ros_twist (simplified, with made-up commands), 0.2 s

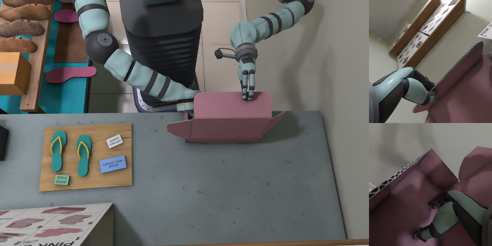R 551 106 14, 4 0 -100, 40 92 1, 63, tips 13 0 104, 18 75 105, 3 75 105. L 551 168 242, 87 -13 -48, -47 7 -88, 3, tips 13 -33 104, 19 -48 107, 5 -49 107. Base. Camera 857 -95 981, -33 10 -94, 18 98 4

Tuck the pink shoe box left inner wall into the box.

right_twist: {linear: {x: 0.002, y: -0.004, z: 0.058}, angular: {x: 0.02, y: 0.03, z: -0.13}}
right_gripper: {position: 0.047}
right_thumb: {thumb_x: -0.001, thumb_y: -0.002, thumb_z: -0.001}
right_index: {index_x: 0.000, index_y: 0.000, index_z: 0.000}
right_middle: {middle_x: 0.000, middle_y: 0.000, middle_z: 0.000}
left_twist: {linear: {x: -0.075, y: 0.011, z: 0.062}, angular: {x: 0.04, y: 0.37, z: 0.00}}
left_gripper: {position: 0.014}
left_thumb: {thumb_x: -0.001, thumb_y: 0.039, thumb_z: 0.000}
left_index: {index_x: -0.001, index_y: -0.029, index_z: -0.010}
left_middle: {middle_x: 0.000, middle_y: -0.030, middle_z: -0.008}
cmd_vel: {linear: {x: 0.000, y: 0.000}, angular: {z: 0.00}}
